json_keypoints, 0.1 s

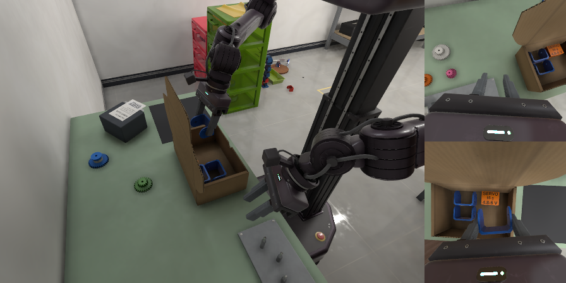R 421 -68 928, 33 4 -94, 13 -99 0, 65. L 425 240 934, 54 -20 -82, -35 -94 0, 36. Base. Camera 612 465 1396, -28 -67 -69, -93 38 0
{"right": {"points": [380.9, -73.2, 1040.7, 415.2, -26.0, 927.5, 426.5, -110.7, 927.8]}, "left": {"points": [360.4, 264.0, 1031.8, 415.3, 213.8, 933.6, 434.6, 265.8, 933.5]}, "base": [0.0, 0.0, 0.000]}

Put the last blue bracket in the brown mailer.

{"right": {"points": [379.3, -43.4, 1034.6, 420.6, -5.7, 921.9, 420.7, -81.4, 922.0]}, "left": {"points": [361.0, 264.0, 1031.7, 415.7, 213.8, 933.4, 435.1, 265.9, 933.3]}, "base": [-0.1, -0.2, 0.000]}
